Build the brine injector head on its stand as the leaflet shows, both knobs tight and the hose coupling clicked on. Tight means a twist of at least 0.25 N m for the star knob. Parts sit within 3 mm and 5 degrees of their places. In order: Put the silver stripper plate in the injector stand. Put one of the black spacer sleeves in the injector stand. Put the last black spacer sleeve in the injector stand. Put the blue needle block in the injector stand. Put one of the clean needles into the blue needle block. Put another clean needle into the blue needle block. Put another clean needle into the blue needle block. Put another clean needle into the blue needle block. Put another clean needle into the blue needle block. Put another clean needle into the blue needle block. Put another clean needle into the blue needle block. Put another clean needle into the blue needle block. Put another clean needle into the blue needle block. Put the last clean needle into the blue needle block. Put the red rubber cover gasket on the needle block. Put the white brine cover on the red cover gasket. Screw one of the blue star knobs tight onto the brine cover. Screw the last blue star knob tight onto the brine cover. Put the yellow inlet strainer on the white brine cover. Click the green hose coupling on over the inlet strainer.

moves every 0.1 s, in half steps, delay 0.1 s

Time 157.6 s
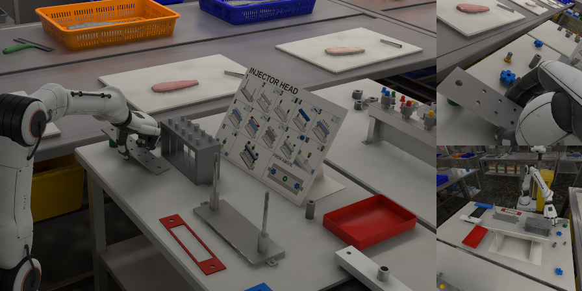C528 R441735683488597520570494571032t522540676i534595678m509591677r486561580l468560572e399646549

R501484497t502505499m500500501r500499502l501499502
R499484496t502509498i499495499m500499500r500499501l501500501
R499484496t502508498r499500499
R500482496t502506499l500501499
R501484497t501505499l500500499
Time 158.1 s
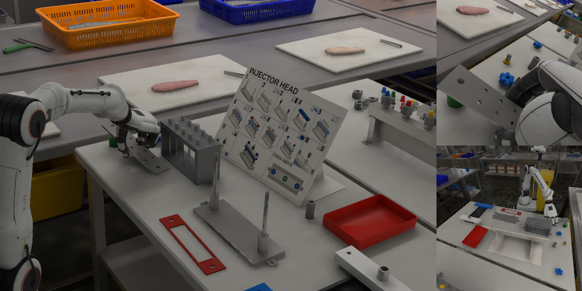C528 R441733683488597521570494571032t522540676i533594678m509592677r486560581l469559574e399645548

R501486497r500501499
hold
R500492496t501506499
Rt501507499
hold
Rr500500499
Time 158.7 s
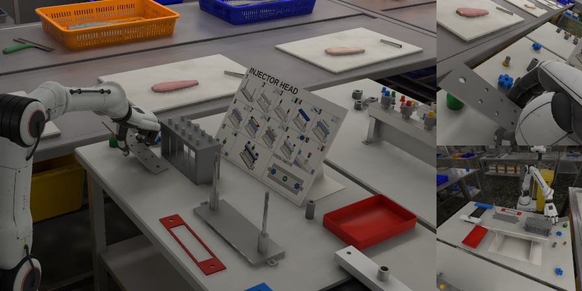C528 R441732683488597521570494571033t522539676i533594678m509592677r486561580l469559573e399645548

Rt501506499m500501500
hold
R499494496t501505499i500496499r500500501
Rl501500501
Rt502505499m500499500
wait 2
R501496497
hold
R500498500501502502500
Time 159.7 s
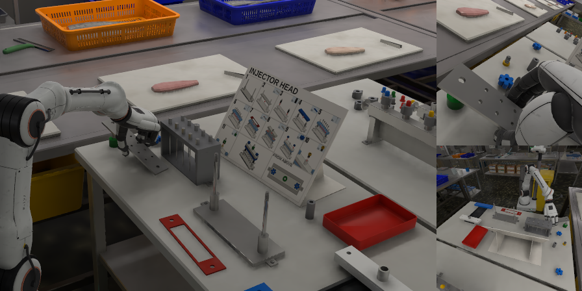C528 R441732683488597520570494571034t522539677i534594678m509593678r486561581l469559573e399645548

R501500502501504502500
R501500502500504500500
R501498502500504500500
R501496502502504499500
R500496500
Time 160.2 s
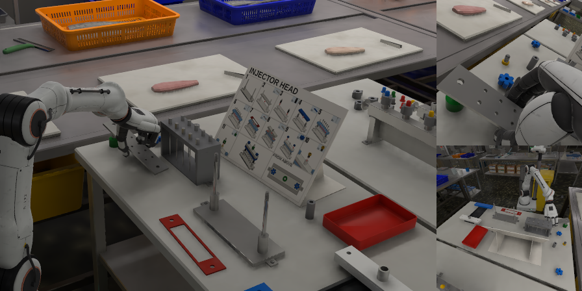C528 R442733684488597521572494569033t522539677i534594678m509593678r486561581l469559573e399646549

hold
R501494497500500500500
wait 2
R499494498
R499496498
R499498498
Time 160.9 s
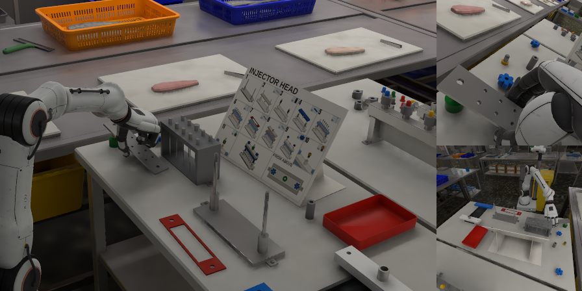C528 R442734685488597521573494569033t522539677i534594678m509593678r486561581l469559573e399646550

R499500498
R499502498
R499500496
R499498496
R499496498
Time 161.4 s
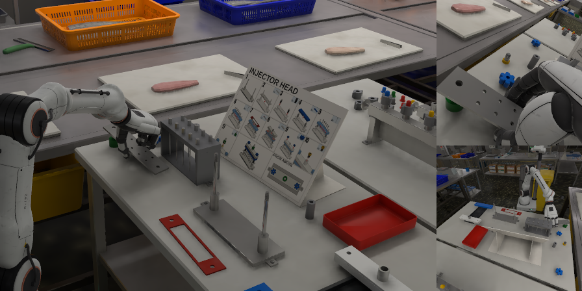C528 R442735685488597521573494569033t522539677i534594678m509593678r486561581l469559573e399646550

R499496498
hold
hold
hold
R499498496t501504499i499496499
Rt500501500i500499500
